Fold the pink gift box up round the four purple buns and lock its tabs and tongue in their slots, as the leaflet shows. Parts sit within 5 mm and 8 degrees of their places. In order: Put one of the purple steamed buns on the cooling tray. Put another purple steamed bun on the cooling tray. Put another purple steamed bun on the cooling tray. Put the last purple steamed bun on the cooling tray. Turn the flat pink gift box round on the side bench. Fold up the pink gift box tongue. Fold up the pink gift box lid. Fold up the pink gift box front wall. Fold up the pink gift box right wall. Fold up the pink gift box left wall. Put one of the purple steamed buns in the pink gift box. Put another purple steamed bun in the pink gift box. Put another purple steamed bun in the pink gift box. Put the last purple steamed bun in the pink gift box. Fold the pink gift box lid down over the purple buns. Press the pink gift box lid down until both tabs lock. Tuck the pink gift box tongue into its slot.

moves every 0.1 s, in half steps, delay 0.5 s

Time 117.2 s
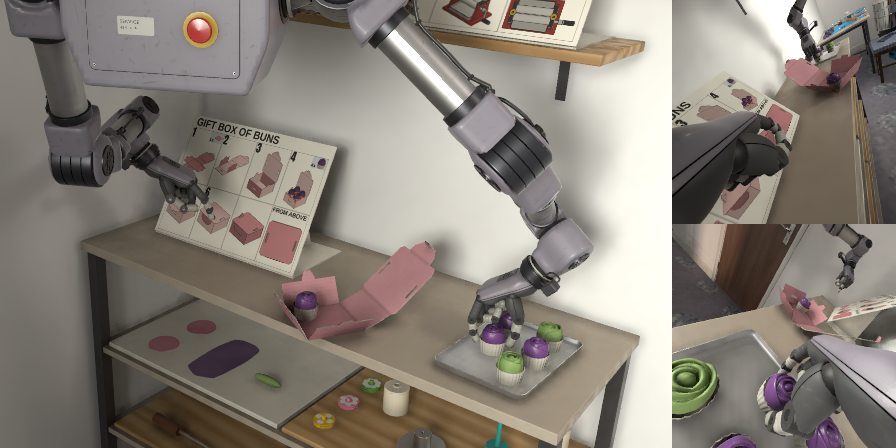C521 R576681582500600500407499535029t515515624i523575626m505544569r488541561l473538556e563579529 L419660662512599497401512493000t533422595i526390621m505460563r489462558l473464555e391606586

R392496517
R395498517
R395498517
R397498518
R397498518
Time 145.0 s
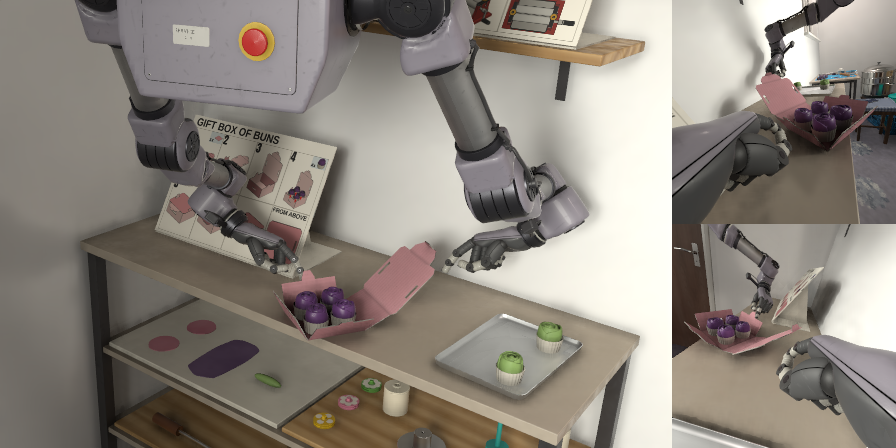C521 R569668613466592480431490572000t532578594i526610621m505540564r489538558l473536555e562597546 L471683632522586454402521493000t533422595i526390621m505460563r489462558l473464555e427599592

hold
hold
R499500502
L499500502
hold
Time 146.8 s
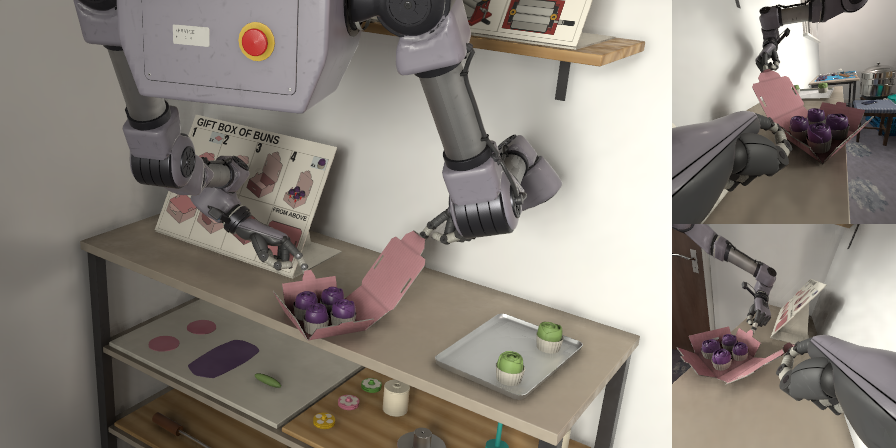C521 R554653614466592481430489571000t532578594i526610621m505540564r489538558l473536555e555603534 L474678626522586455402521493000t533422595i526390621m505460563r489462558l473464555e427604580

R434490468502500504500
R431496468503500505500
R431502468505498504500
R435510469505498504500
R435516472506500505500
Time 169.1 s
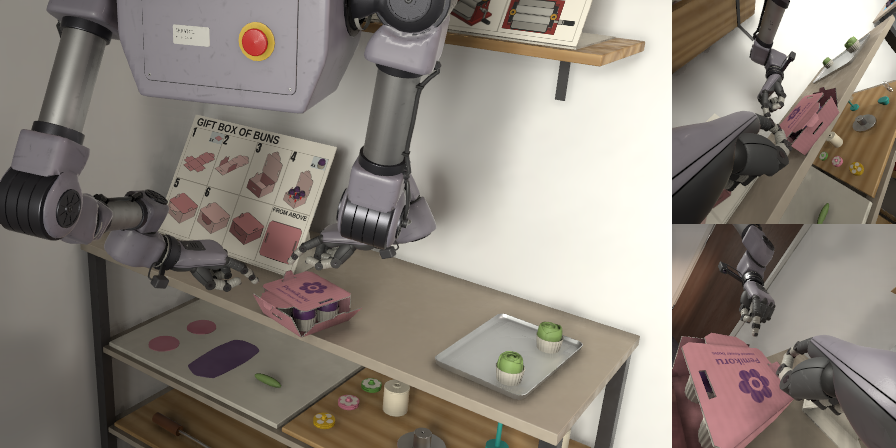C521 R495671618460591511412459525000t532578594i526610621m505540564r489538558l473536555e515608539 L450674600528590533417540462000t533422595i526390622m505460563r489462558l473464555e399598511

R497510500500498500500 L511518506500496500500
R500510500 L509518505
R502510501 L509516505500498500500
R499510502 L509514507
R499510502 L508514509
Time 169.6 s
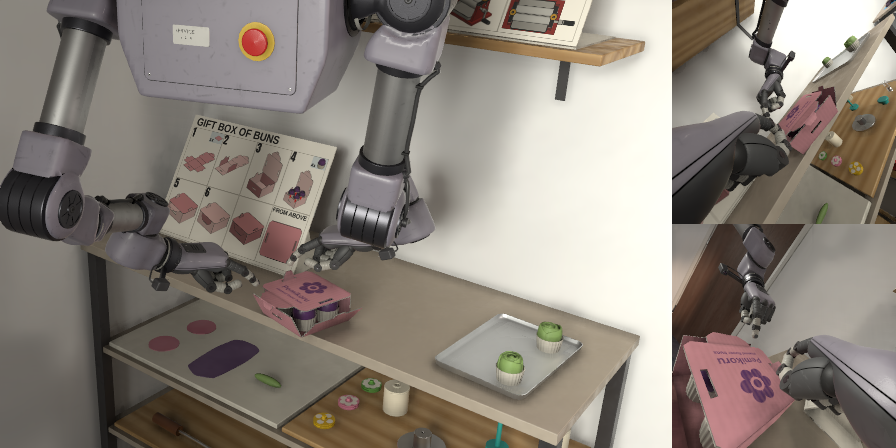C521 R494672618460591510412459523000t532578594i526610621m505540564r489538558l473536555e515607541 L451676601529590534417541462000t533422595i526390622m505460563r489462558l473464555e401599512

L508504506
L505496504
Ri500499501 L502490501i500499499
L502490501
Ri500498501 L502490501
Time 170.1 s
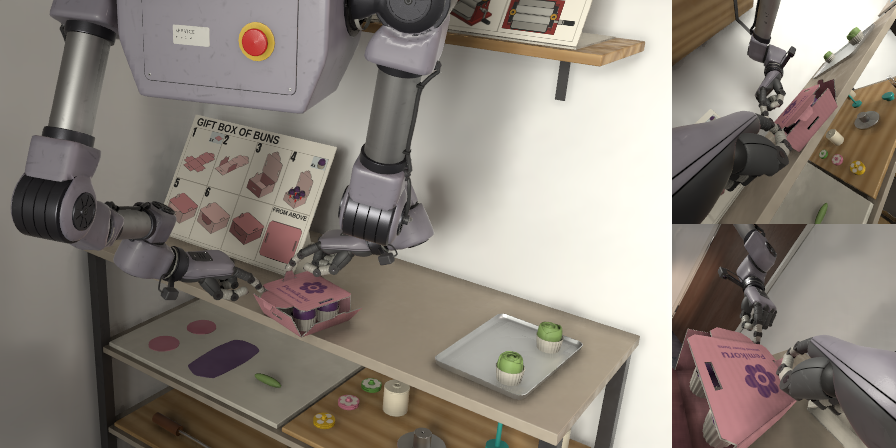C521 R494675619460591510412459523000t532578594i526610621m505540564r489538558l473536555e516607542 L453681603528590534418541460000t533422595i526391622m505460563r489462558l473464555e404601515

L502488501
L500490500i500499500
Ri500498501 L502492501
Ri500497501 L502494501
hold
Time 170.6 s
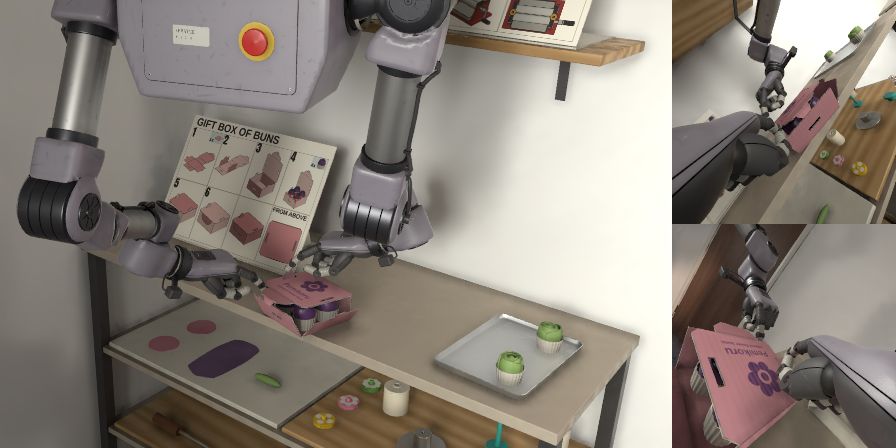C521 R494675619460591510412458523000t532578594i527612621m505540564r489538558l473536555e516607542 L454680604528590534418541460000t533422595i526391621m505460563r489462558l473464555e405601514

hold
hold
R500502500 L486488499497506500500
Ri500497501 L476476499492512501500
L481466508489520501500
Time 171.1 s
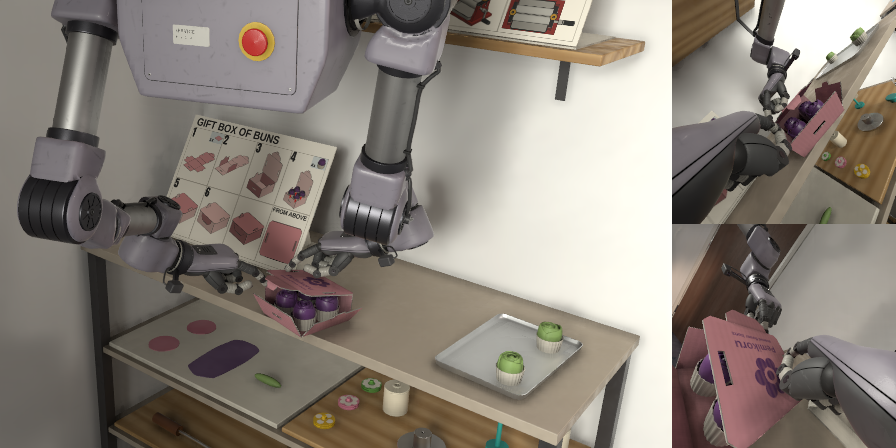C521 R494675619460591510412458523000t532578594i527611621m505540564r489538558l473536555e516607542 L455677604528590534418541460000t533422595i527389621m505460563r489462558l473464555e406601513

L498460519486526502500
Ri500497501 L516466528485530503500
L531478532483530505500
Ri500496502 L541494532483526505500
L540506527486520504500
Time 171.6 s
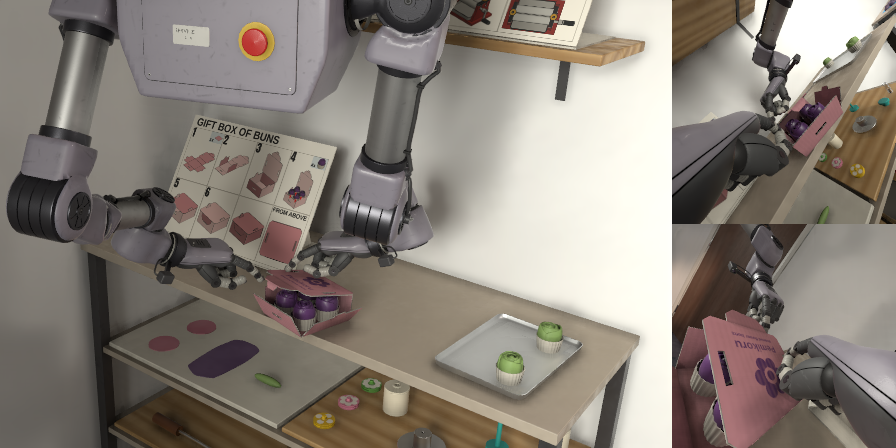C521 R494675618459591510412458523000t532578594i527611621m505540564r489538558l473536555e516607542 L451673604530591527414538466000t533422595i527389621m505460563r489462558l473464555e400601515

L528516517492512504500
L511518506
Ri500497501 L498512496
L494504495
L492500494i500501500
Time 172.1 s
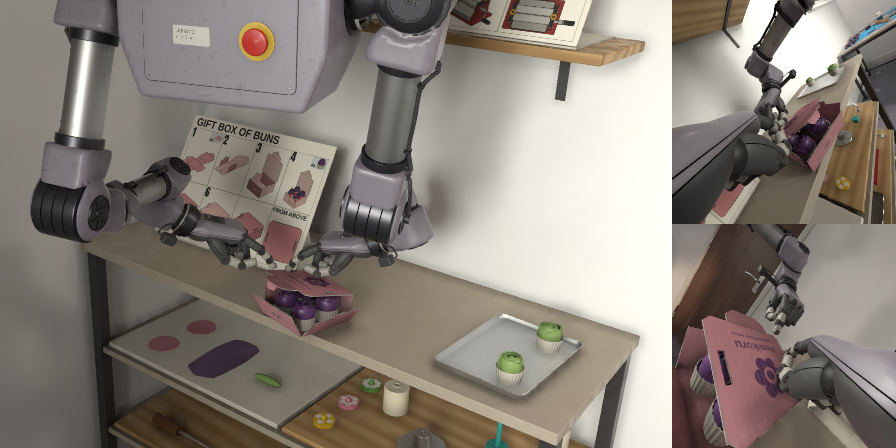C521 R494675619459591510412458523000t532578594i527611621m505540564r489538558l473536555e516607542 L458668610531595508407532482000t533422595i527389621m505460563r489462558l473464555e404606528

Ri500496501 L494500495
L495500496
Li500501501
Li500501501
hold
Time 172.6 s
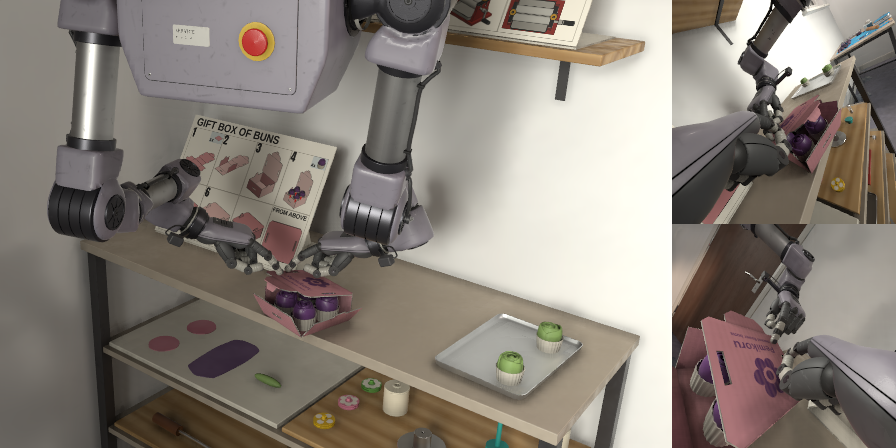C521 R494675619459591510412458523000t532578594i527611621m505540564r489538558l473536555e516607542 L460671611530595505406531484000t533422595i527389621m505460563r489462558l473464555e408608533

hold
R500494500
R501484498
R511468493
R520456485500504497500i500501500
R530464465498516496500i500503499
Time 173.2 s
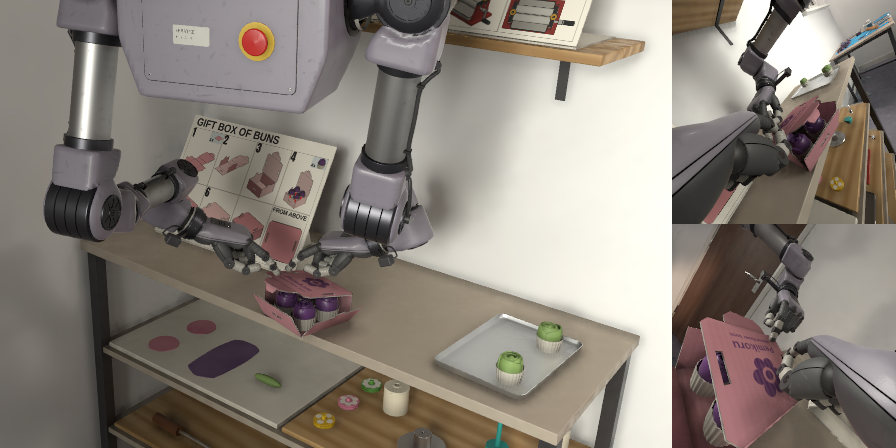C521 R494675619459591510412458523000t532578594i526610621m505540564r489538558l473536555e516607542 L459671611530595505406531484000t533422595i526390622m505460563r489462558l473464555e407608532

R535478443498526496500 L501500498
R537492427498532496500
R536496426498534496500
R531498428495534496500
R530498430495534496500
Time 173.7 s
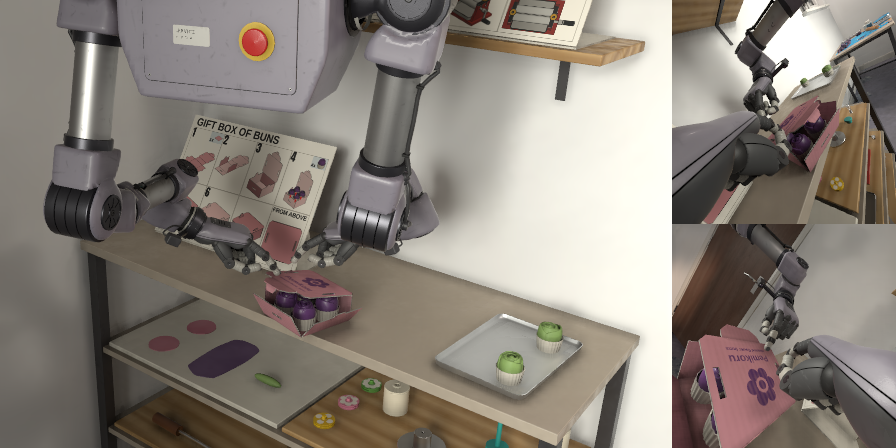C521 R497667616461592511412460525000t532578594i526608622m505540564r489538558l473536555e515608538 L459671611530595505406531484000t533422595i526390622m505460563r489462558l473464555e407608532

R529500428495534496500
R529500428495534496500
R530502430495534496500
R529508434495532496500
R530532442497526498500
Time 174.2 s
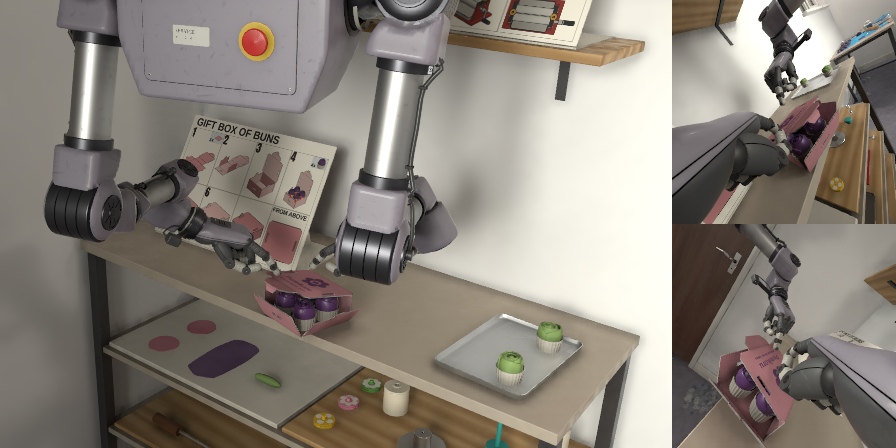C521 R508665596471594519424465555000t532578594i526610621m505540564r489538558l473536555e514608504 L459671611530595505406531484000t533422595i526390622m505460563r489462558l473464555e407608532

R527560453497518500500
R520580475500510503500
R508586496502502504500 Li500500499
R493574515503500505500
R482552526503500505500
